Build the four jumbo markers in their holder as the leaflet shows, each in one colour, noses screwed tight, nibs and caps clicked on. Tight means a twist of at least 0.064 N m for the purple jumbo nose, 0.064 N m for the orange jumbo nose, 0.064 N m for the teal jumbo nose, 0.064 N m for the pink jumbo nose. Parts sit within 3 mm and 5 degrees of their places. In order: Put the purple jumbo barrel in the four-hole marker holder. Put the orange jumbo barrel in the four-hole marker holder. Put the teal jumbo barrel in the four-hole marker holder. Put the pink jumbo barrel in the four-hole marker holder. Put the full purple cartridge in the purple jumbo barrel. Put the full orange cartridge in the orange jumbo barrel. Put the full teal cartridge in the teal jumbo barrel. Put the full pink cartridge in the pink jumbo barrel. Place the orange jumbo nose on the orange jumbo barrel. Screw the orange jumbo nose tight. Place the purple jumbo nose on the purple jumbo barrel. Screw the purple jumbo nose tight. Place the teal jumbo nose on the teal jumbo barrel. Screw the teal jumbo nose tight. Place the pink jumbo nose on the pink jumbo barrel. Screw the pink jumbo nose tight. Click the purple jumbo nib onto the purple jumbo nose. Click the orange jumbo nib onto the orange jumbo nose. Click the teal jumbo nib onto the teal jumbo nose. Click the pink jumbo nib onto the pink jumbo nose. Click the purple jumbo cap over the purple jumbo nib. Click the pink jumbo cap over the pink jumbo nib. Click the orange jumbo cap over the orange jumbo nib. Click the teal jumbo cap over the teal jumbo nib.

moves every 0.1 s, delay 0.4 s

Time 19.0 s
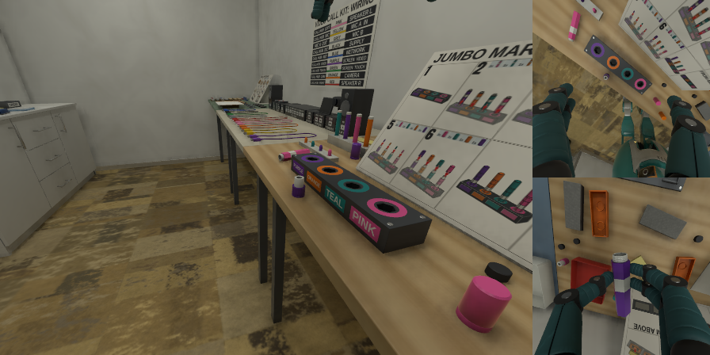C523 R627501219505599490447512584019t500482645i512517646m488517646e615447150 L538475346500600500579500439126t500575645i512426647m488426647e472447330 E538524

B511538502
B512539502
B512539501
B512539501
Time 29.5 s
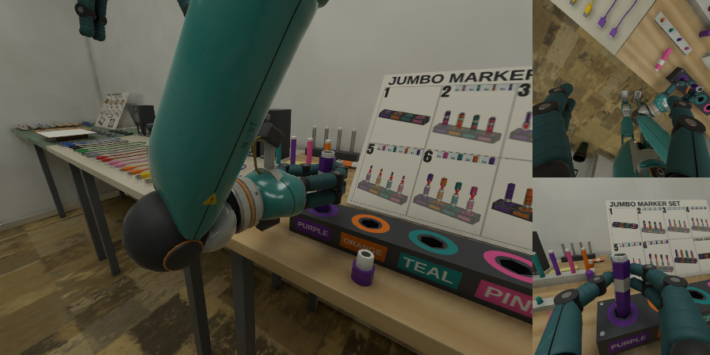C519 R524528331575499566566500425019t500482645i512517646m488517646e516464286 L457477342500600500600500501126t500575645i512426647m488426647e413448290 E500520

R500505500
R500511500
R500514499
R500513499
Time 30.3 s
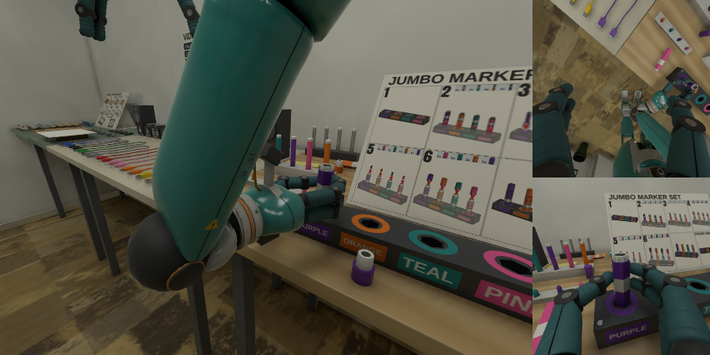C519 R524534331575499566566500425019t500482645i512517646m488517646e515468286 L457477342500600500600500501126t500575645i512426647m488426647e413448290 E500520

hold
Rt500506498i500495498m500496499
R498500499t500502500i500498500m500499500
R493499495t500499500i500501500m500501500
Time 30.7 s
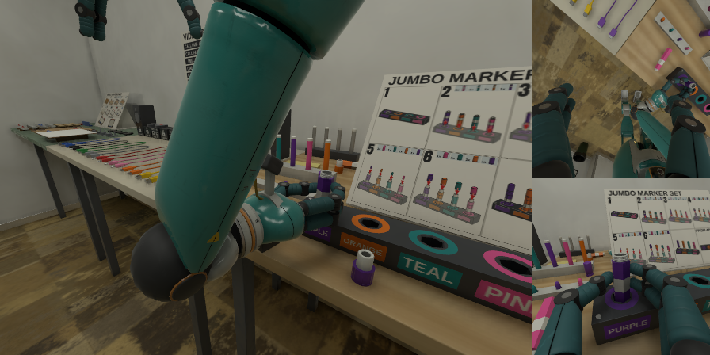C519 R524536331575499566566500425019t500482645i512517646m488517646e515471285 L457477342500600500600500501126t500575645i512426647m488426647e413448290 E500520

R488498490t500498500i500503500m500502500
R487496489499500502500t500497500i500503500m500503500
R489493491495500505500t500492500i500508500m500508500
R488481486486501515500t500492500i500508500m500508500
R485468480478501526500
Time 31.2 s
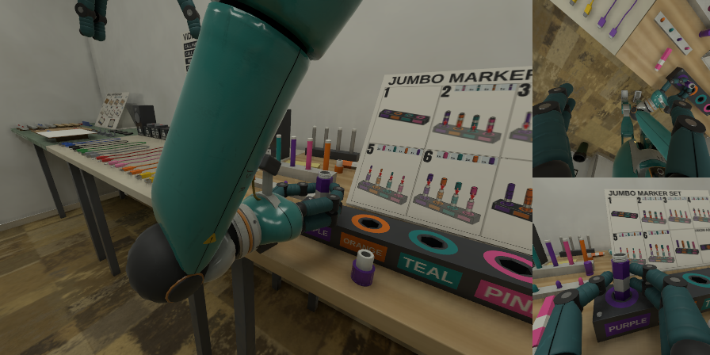C519 R523536330575499566566500425021t500481646i512518647m488518646e515471285 L457477342500600500600500501126t500575645i512426647m488426647e413448290 E500520

R483458478474501531500
R484455481473500532500m500502500
R492452490472500532500
R502450500472500532500
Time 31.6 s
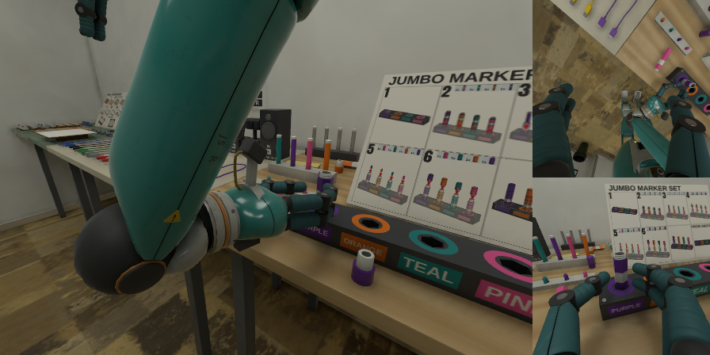C519 R517532325575514565565499424033t500474645i512525646m488524646e515462285 L457477342500600500600500501126t500575645i512426647m488426647e413448290 E500520

R512454511472501532500
R519461519473501531500
R521470523477500527500
R518478522482500522500
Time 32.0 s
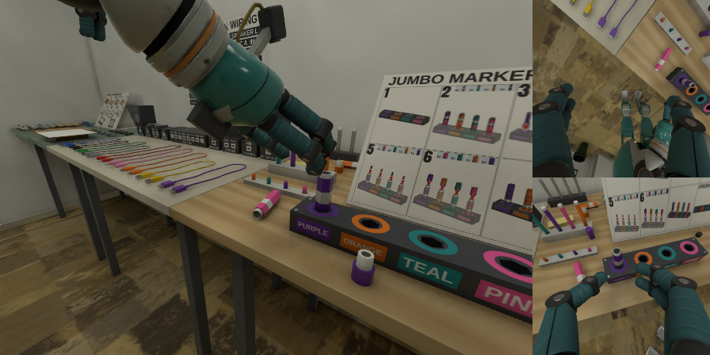C519 R511514317555569547566499425039t500471645i512527646m488528646e541433289 L457477342500600500600500501126t500575645i512426647m488426647e413448290 E500520

R512487517487500515500
R507494511492500509500
R503498505
hold
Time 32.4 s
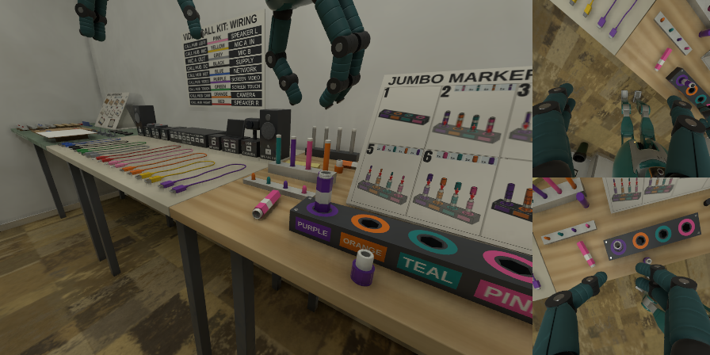C519 R516498323516598514566500425039t500471645i512528646m488528646e576430289 L457477342500600500600500501126t500575645i512426647m488426647e413448290 E500520

hold
hold
B500500498
B502501492
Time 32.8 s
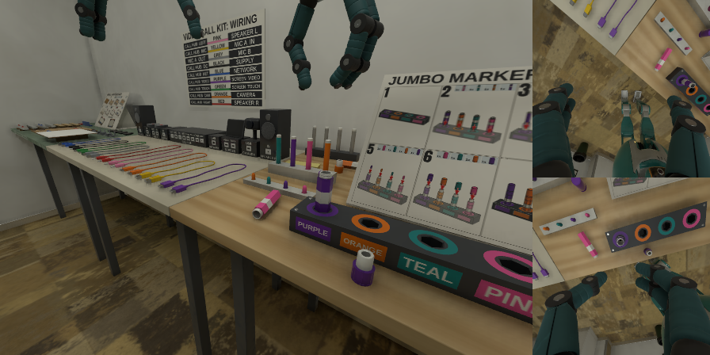C519 R520494328500600500566500425039t500471645i512528646m488528646e583434289 L457477342500600500600500501126t500575645i512426647m488426647e413448290 E500520

B504503483
B505504473
B507505465
B509507457
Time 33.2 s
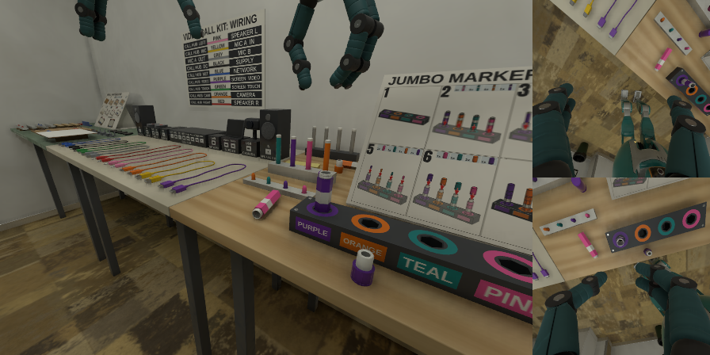C519 R520494328500600500566500425039t500471645i512528646m488528646e583434289 L457477342500600500600500501126t500575645i512426647m488426647e413448290 E500520

B511508449
B512509442
B513509437
B514510431
